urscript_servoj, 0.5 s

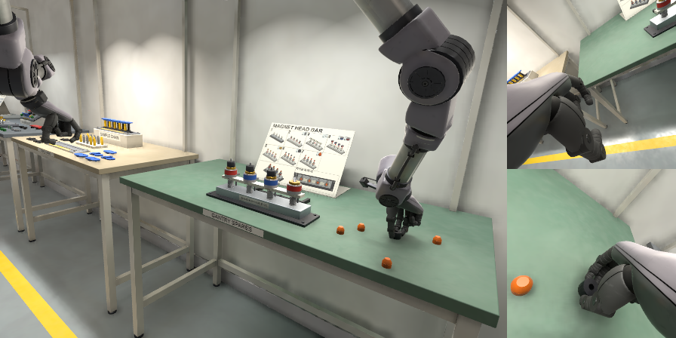R joints -35 37 64 -16 -28 111, 120 -663 877, 0 0 -100, 27 -96 0, 25, tips 15 27 124, 22 68 125, 5 66 125, -11 40 65, -27 38 59. L joints 32 6 67 32 -73 -47, 627 249 1066, 0 0 -100, -74 68 0, 26, tips 16 -18 109, 23 -75 110, 5 -43 74, -11 -40 66, -27 -38 59. Torso joints 717. Base. Camera -463 45 1235, 90 -38 -23, -38 -93 5
servoj([-0.6187, 0.6421, 1.1087, -0.2857, -0.4813, 1.9430]) # right
rq_move(189) # right
set_thumb([0.015, 0.027, 0.124]) # right
set_index([0.022, 0.068, 0.125]) # right
set_middle([0.005, 0.066, 0.125]) # right
set_ring([-0.011, 0.040, 0.065]) # right
set_little([-0.027, 0.038, 0.059]) # right
servoj([0.5625, 0.1059, 1.1738, 0.5541, -1.2772, -0.8165]) # left
rq_move(185) # left
set_thumb([0.016, -0.018, 0.109]) # left
set_index([0.023, -0.075, 0.110]) # left
set_middle([0.005, -0.043, 0.074]) # left
set_ring([-0.011, -0.040, 0.066]) # left
set_little([-0.027, -0.038, 0.059]) # left
set_torso([0.717])
set_base([0.000, 0.000, 0.0000])

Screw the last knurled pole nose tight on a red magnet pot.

servoj([-0.8245, 0.7816, 1.3832, -0.3115, -0.4868, 1.9545]) # right
rq_move(231) # right
set_thumb([0.016, 0.043, 0.120]) # right
set_index([0.021, 0.057, 0.122]) # right
set_middle([0.005, 0.058, 0.122]) # right
set_ring([-0.011, 0.040, 0.059]) # right
set_little([-0.027, 0.038, 0.054]) # right
servoj([0.5644, 0.1060, 1.1719, 0.5543, -1.2768, -0.8169]) # left
set_index([0.024, -0.075, 0.110]) # left
set_middle([0.005, -0.043, 0.073]) # left
set_ring([-0.012, -0.040, 0.065]) # left
set_base([0.000, 0.000, -0.0001])
